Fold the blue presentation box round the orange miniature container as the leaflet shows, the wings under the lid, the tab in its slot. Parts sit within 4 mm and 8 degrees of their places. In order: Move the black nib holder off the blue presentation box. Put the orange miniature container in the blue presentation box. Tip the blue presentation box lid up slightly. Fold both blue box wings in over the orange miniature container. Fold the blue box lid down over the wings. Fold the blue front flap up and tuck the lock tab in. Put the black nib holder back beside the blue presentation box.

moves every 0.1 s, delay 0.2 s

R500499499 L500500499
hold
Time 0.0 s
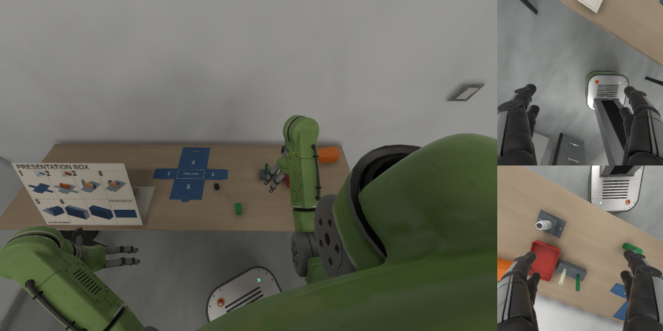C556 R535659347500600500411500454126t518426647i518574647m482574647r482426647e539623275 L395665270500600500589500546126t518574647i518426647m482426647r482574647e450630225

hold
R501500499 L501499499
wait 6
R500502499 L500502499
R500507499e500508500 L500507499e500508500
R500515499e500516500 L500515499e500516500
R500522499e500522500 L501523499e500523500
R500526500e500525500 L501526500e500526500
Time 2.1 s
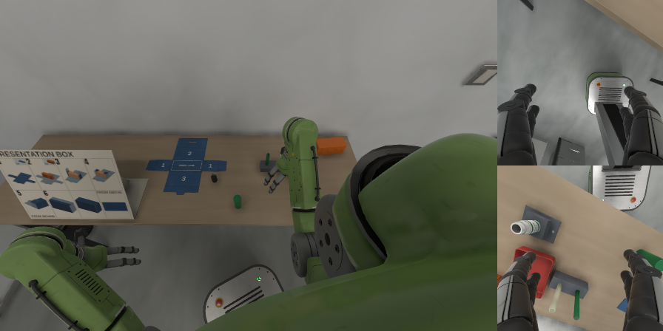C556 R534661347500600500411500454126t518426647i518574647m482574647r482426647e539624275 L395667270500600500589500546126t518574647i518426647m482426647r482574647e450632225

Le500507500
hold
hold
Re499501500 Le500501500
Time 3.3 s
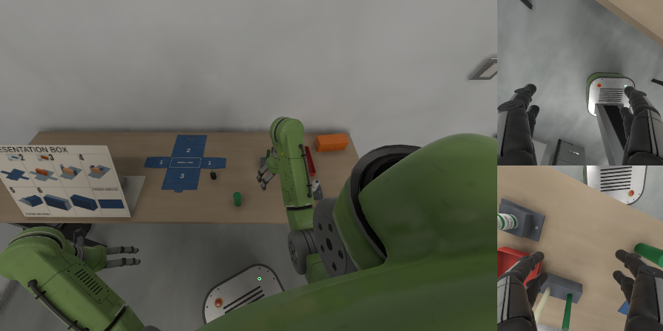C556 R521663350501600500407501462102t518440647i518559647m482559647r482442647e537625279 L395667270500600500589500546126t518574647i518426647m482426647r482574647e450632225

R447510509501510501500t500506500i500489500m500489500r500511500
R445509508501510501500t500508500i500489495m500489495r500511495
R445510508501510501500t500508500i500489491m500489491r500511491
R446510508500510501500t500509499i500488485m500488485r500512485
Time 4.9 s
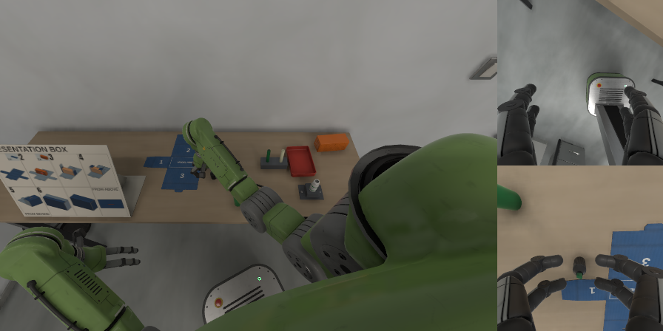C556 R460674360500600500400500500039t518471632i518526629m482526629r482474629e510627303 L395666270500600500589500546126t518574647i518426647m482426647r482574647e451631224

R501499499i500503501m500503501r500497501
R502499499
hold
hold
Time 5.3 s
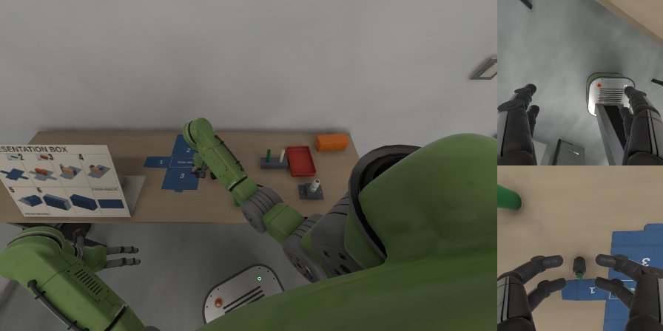C556 R460674360500600500400500500043t518470631i518529631m482529631r482471631e510627302 L395666270500600500589500546126t518574647i518426647m482426647r482574647e451632224

R501501499
R500507499
R500514499
R500520499
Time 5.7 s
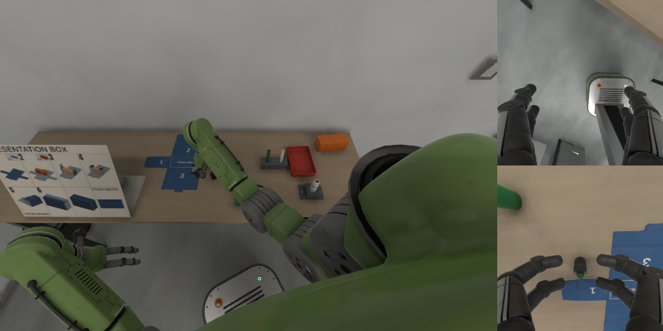C556 R460676360500600500400500500044t518470631i518530631m482530631r482470631e510627302 L395666270500600500589500546126t518574647i518426647m482426647r482574647e451632224

R501523499500500500500
R501521499
R501516499
R501508499
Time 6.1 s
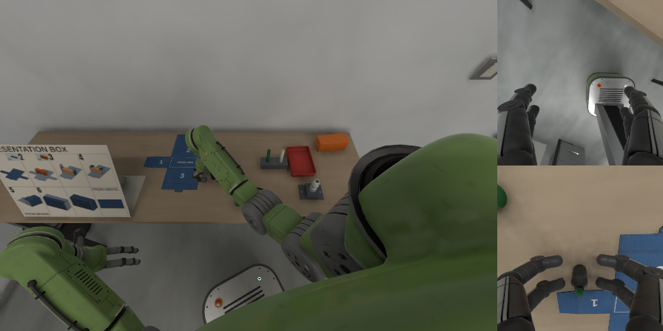C556 R460685359500600500400500500044t518470631i518530631m482530631r482470631e511630302 L395666270500600500589500546126t518574647i518426647m482426647r482574647e451632224

hold
hold
hold
Rt500508500i500494500m500494500r500506500
Rt500513500i500489500m500489500r500511500
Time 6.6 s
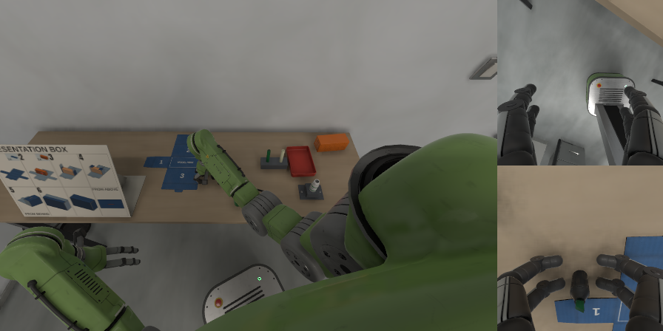C556 R460687359500600500400500500044t518470631i518530631m482530631r482470631e511631301 L395666270500600500589500546126t518574647i518426647m482426647r482574647e451632224

Rt500512500i500488500m500488500r500512500
Rt500499499i500499499m500499499r500501499
Rt500499499i500497498m500497498r500503498
Rt500498500i500496500m500496500r500504500
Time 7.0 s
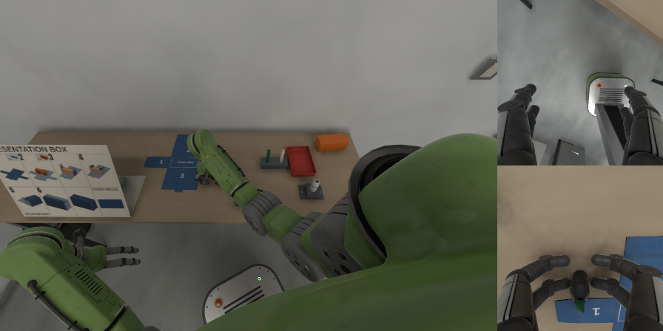C556 R460687359500600500400500500022t518482631i518520631m482520631r482480631e511631301 L395666270500600500589500546126t518574647i518426647m482426647r482574647e451632224

Rt500503501i500496501m500496501r500504501
Rt500504500i500497501m500501501r500499501
Rt500501499i500499499m500498499r500502499
Rt500502498i500497497m500495497r500505497
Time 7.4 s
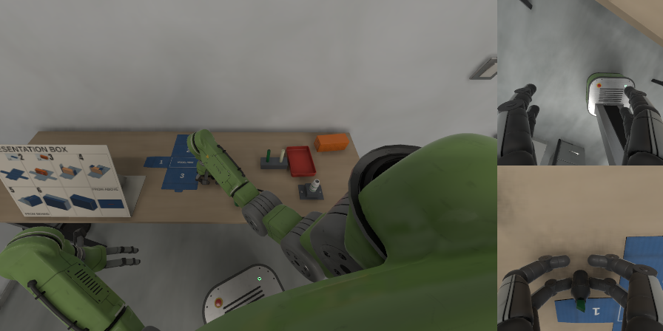C556 R460687359500600500400500500020t518481631i518517631m482519631r482481631e511631301 L395666270500600500589500546126t518574647i518426647m482426647r482574647e451632224

Rt500503498i500494496m500491496r500509496
hold
Ri500497499
Rm500493497r500507497
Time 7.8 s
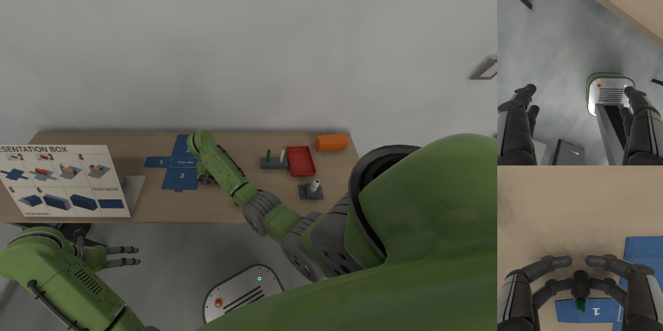C556 R460687359500600500400500500012t518484629i518513627m482518630r482482630e511631301 L395666270500600500589500546126t518574647i518426647m482426647r482574647e451632224

R503495499
R508486498
R518481496
R530481494t500499503i500505504m500498501r500502501
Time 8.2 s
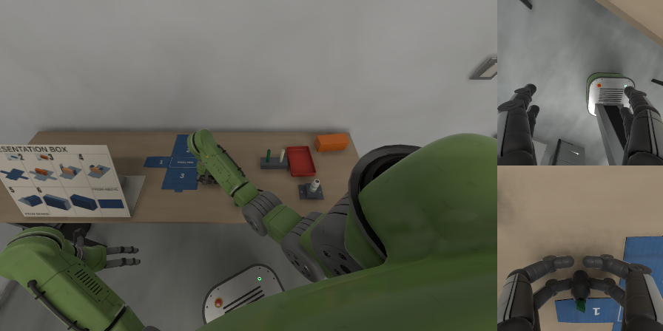C556 R461686359500600500400500500010t518485628i518511627m482518630r482482630e512630301 L395666270500600500589500546126t518574647i518426647m482426647r482574647e451632224

R540485492t500499502
R547491491m500497501r500503501
R551498491
R553502490m500496499r500504499
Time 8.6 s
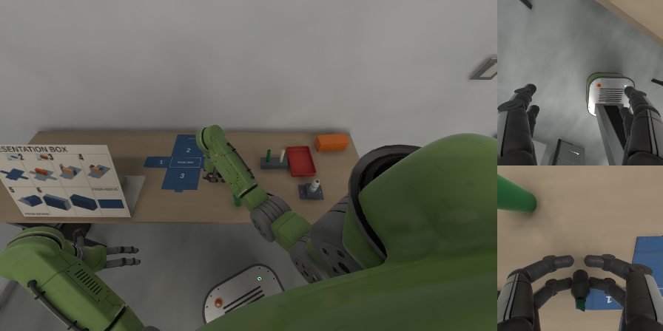C556 R473678357499600501400499500014t518485630i518515630m482519632r482482632e521632295 L395666270500600500589500546126t518574647i518426647m482426647r482574647e451632224

R552503490m500495498r500505498
R552502490
R553501490m500495497r500505497
R553501490m500494497r500506497
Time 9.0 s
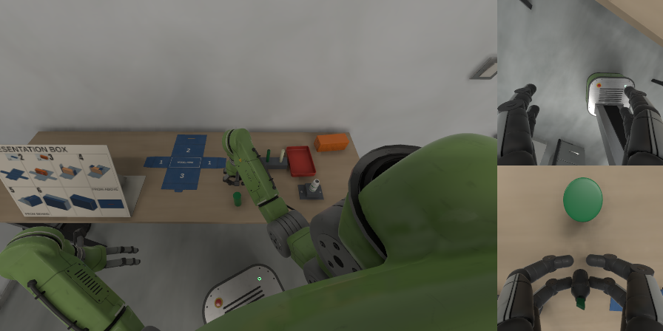C556 R495679353499600501400499500015t518484630i518516631m482518632r482482632e531635285 L395666270500600500589500546126t518574647i518426647m482426647r482574647e450632225

R549503491
R543508493m500494497r500506497e510499483
R532513495e506500488
R519517498m500493497r500507497
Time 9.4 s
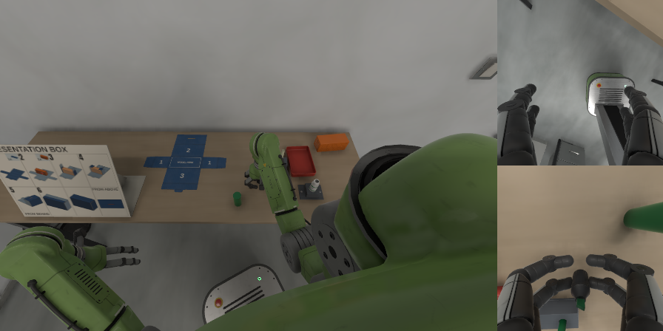C556 R515680350499600500400499500015t518484630i518516631m482518632r482482632e537635277 L395666270500600500589500546126t518574647i518426647m482426647r482574647e450632225

R509516499
R504511499m500493496r500507496
R501506499m500492496
Rr500508496
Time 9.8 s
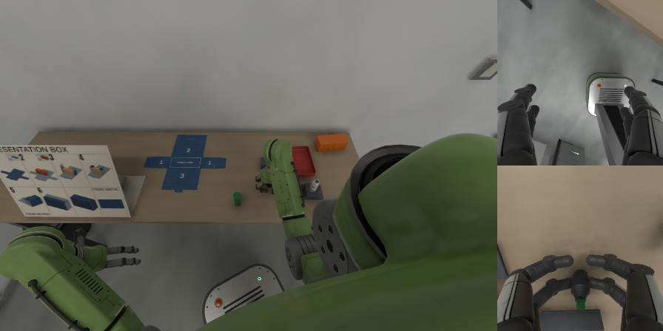C556 R522687350500600500400500500015t518484630i518516631m482518631r482482631e538637275 L395667270500600500589500546126t518574647i518426647m482426647r482574647e450632225

hold
Rm500492497
hold
Rt500493501i500506500m500498498r500502498
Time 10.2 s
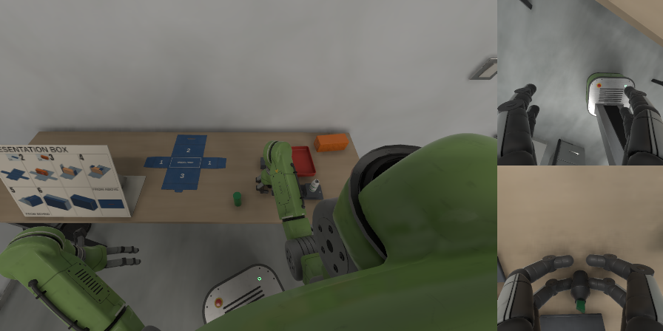C556 R522687350500600500400500500015t518484630i518516631m482517630r482482630e538637275 L395667270500600500589500546126t518574647i518426647m482426647r482574647e450632225

Rt500487502i500512500m500505498r500495498
Rt500484502i500516502m500513500r500487500
Rt500485506i500518509m500517507r500483507
Rt500484514i500515514m500519516r500481516
Rt500486513i500512511m500515514r500485514
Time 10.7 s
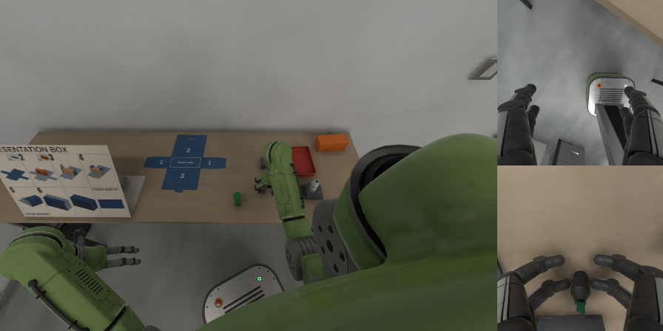C556 R522688350500600500400500500048t518468634i518532634m482528632r482471632e538637275 L395667270500600500589500546126t518574647i518426647m482426647r482574647e450632225

R501501498t500489508i500512508m500512509r500488509
Rt500488503i500515505m500509504r500491504
Rt500489501i500513503m500508502r500492502
Rt500485501i500510502r500496501
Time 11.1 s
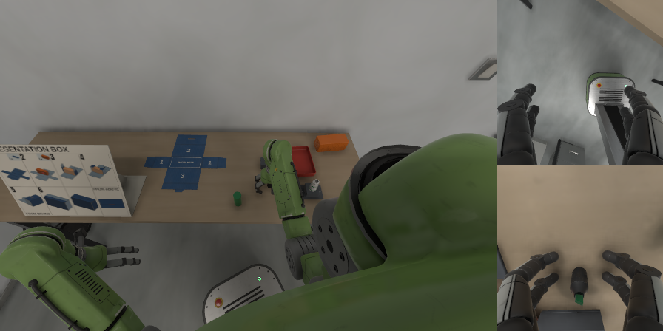C556 R522685351500600501400500501068t518458646i518543646m482544646r482455646e538637276 L395667271500600500589500546126t518574647i518426647m482426647r482574647e451632226

R501508498t500490500i500506500m500502500r500498500
R500507498t500499500i500504500
R500500498t500509500i500499500m500495500r500503500
R501488498499499500500t500507500i500505500m500499500r500497500
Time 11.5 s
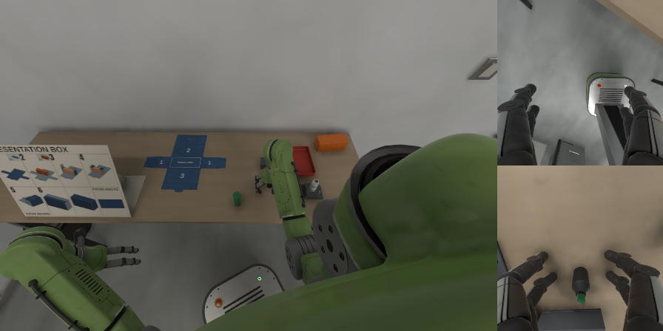C556 R522685350500600501400500500083t518445647i518544646m482549647r482454646e538636276 L395667271500600500589500546126t518574647i518426647m482426647r482574647e450632225

R501472498500498500500i500505500
R501456497500497500500i500504500r500497500
R506452499500494500500i500501500
R516455506500488500500
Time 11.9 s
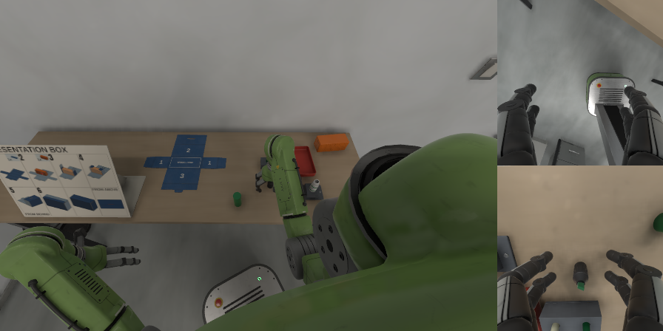C556 R523675349500600500400500498080t518452647i518548646m482547647r482452646e538632276 L395667270500600499589500546126t518574647i518426647m482426647r482574647e450632224

R527466512500482500500
R536479517499477499500
R541487519499475499500
R543489519500474500500
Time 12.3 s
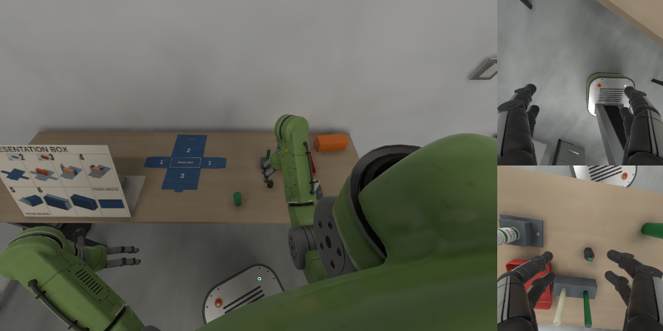C556 R533661354499600500403500474081t518452647i518548646m482548647r482452646e538622281 L395667270500600500589500546126t518574647i518426647m482426647r482574647e450632225

R544490518501473500500
R545490518501473499500
R547492518501474499500
R549496518501474499500
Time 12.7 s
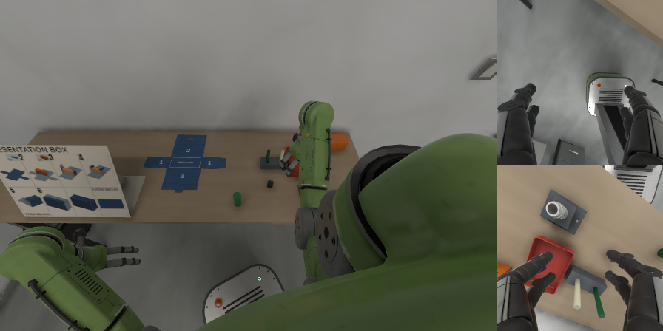C556 R551657362499600500420499440080t518452647i518548646m482548647r482452646e542616289 L395667270500600500589500546126t518574647i518426647m482426647r482574647e450632225

R551501517501474499500
R553505515501474499500
R555507514501475499500
R555507514501476499500
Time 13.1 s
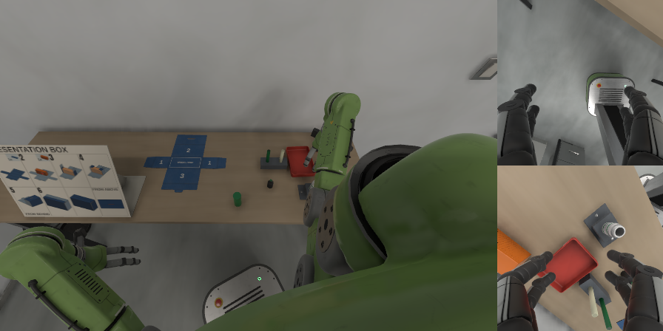C556 R572657369499600499448499414081t518452647i518548646m482548647r482452646e549611299 L395667270500600500589500546126t518574647i518426647m482426647r482574647e450632225

R555508515501476499500
R556509515502475499500
R554508515502476499500
R550507513501478499500
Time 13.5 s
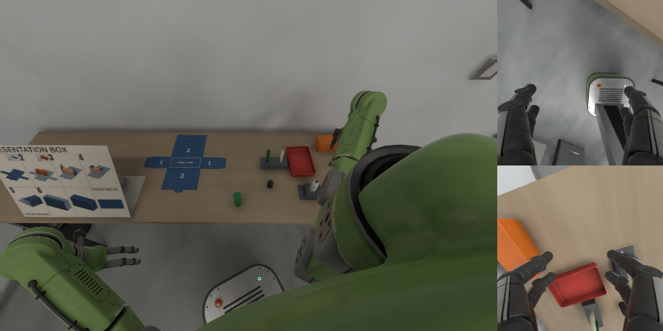C556 R595661376499600499481499402081t518452647i518548646m482548647r482452646e560607309 L395667270500600500589500546126t518574647i518426647m482426647r482574647e450632224

R542506511501482499500
R531505508502486499500
R518502504502491499500
R507500501
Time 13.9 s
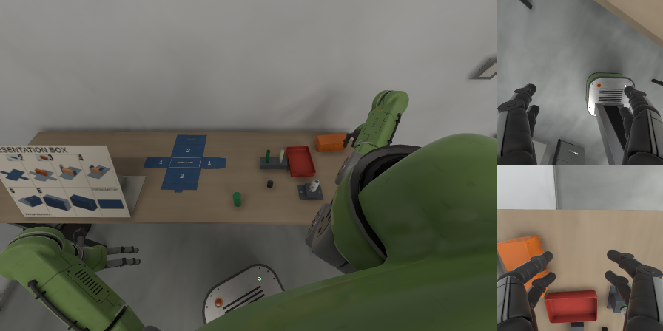C556 R612664381499600499508499400081t518452647i518548646m482548647r482452646e570602317 L395666270500600500589500546126t518574647i518426647m482426647r482574647e450632224

hold
hold
hold
hold
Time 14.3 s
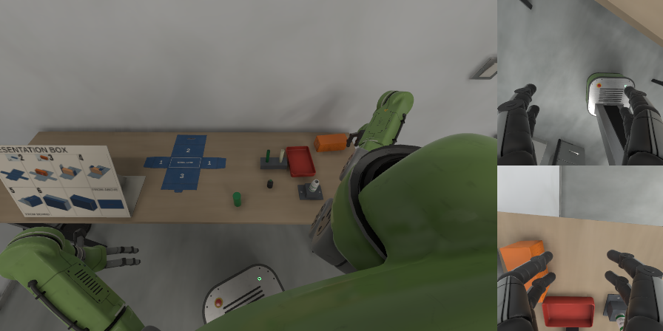C556 R615664382499600500512500401081t518452647i518548646m482548647r482452646e572602318 L395667270500600500589500546126t518574647i518426647m482426647r482574647e450632224

hold
R498499498
R498499498
hold
hold
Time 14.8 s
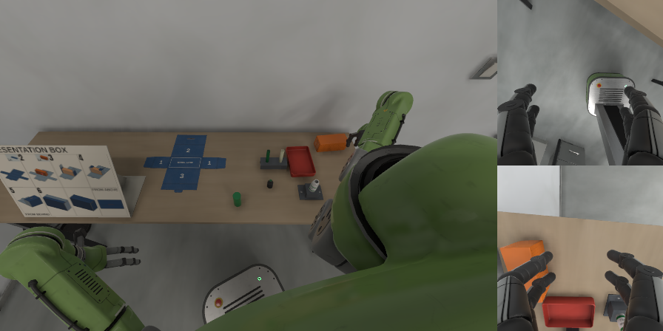C556 R614664382499600500512500401081t518452647i518548646m482548647r482452646e571603317 L395667270500600500589500546126t518574647i518426647m482426647r482574647e450632224

B503500500
B513500500
B526500500
B538500500
B546500501
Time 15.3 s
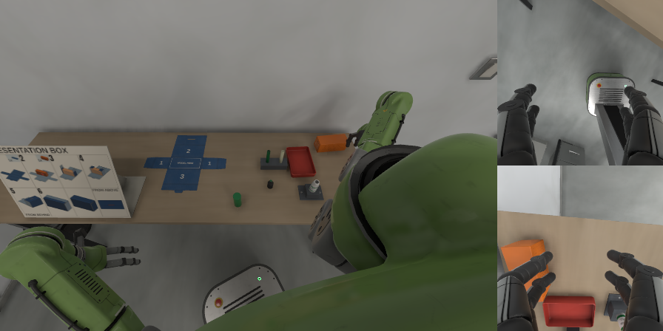C555 R614664383499600501512501401081t518452647i518548646m482548647r482452646e569603321 L394666271500600500589500546126t518574647i518426647m482426647r482574647e448632228

B550500501
B548500500
B541500500
B530500500
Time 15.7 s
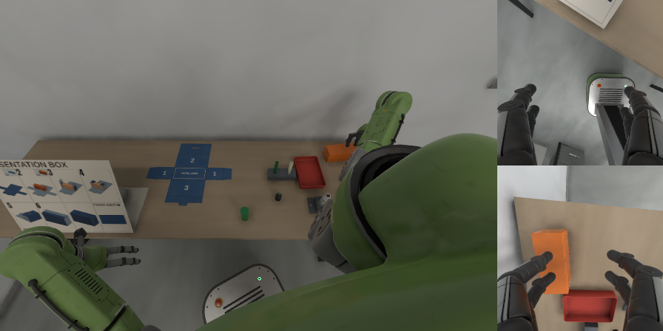C556 R614664381499600500512500401081t518452647i518548646m482548647r482452646e571602319 L395667270500600499589500546126t518574647i518426647m482426647r482574647e449632226

B516500500
hold
hold
hold
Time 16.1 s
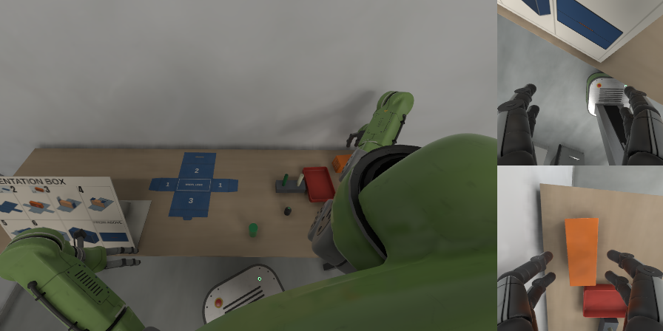C556 R615664380500600500512500401081t518452647i518548646m482548647r482452646e572602315 L395667269500600499589500546126t518574647i518426647m482426647r482574647e451632222

hold
hold
hold
hold
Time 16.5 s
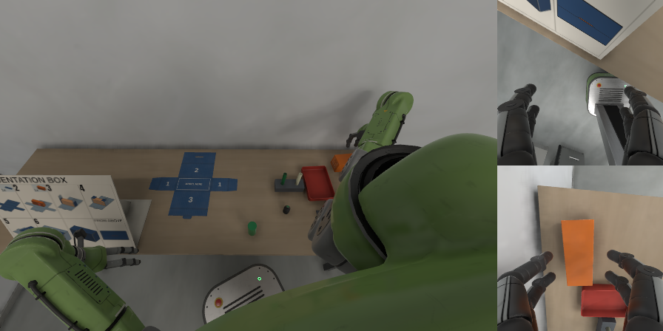C556 R614664382499600500512500401081t518452647i518548646m482548647r482452646e571603318 L394666271500600500589500546126t518574647i518426647m482426647r482574647e449632225

hold
hold
hold
hold
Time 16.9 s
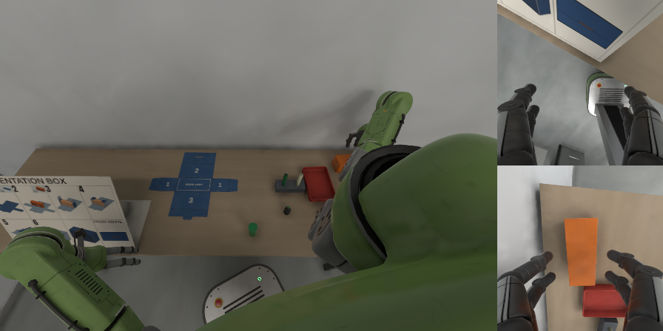C556 R614664381499600500512500401081t518452647i518548646m482548647r482452646e571603317 L395667270500600500589500546126t518574647i518426647m482426647r482574647e450632224

hold
hold
hold
hold
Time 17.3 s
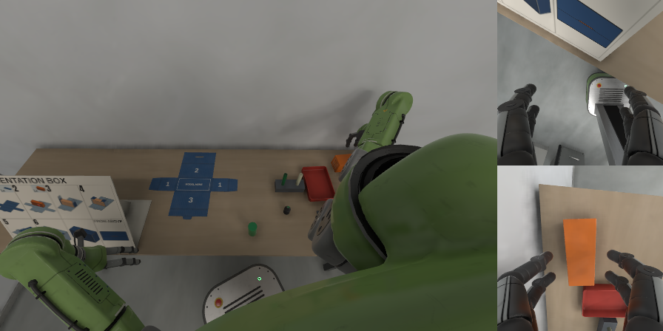C556 R614664382499600500512500401081t518452647i518548646m482548647r482452646e571603317 L395667270500600500589500546126t518574647i518426647m482426647r482574647e450632224

hold
hold
hold
hold
R500509499
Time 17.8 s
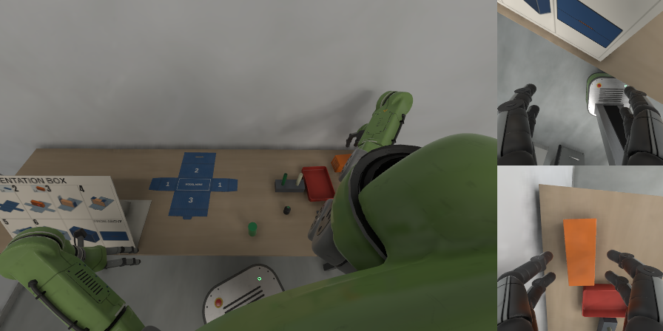C556 R614664382499600500512500401081t518452647i518548646m482548647r482452646e571603317 L395667270500600500589500546126t518574647i518426647m482426647r482574647e450632224

R500520498
R501529497
R501530498501500499500
R500527498
